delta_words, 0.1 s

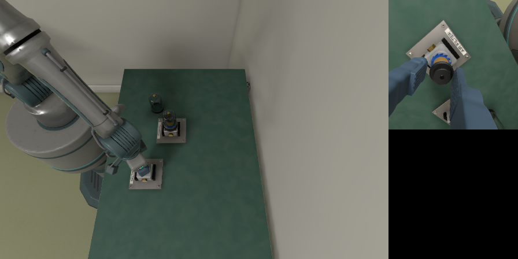R -195 716 257, -9 99 13, -57 -16 81, 40. Base. Camera 1695, 0 89 47, 100 0 0

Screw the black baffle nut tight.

R left 5 near 5 ccw 28 B500500500
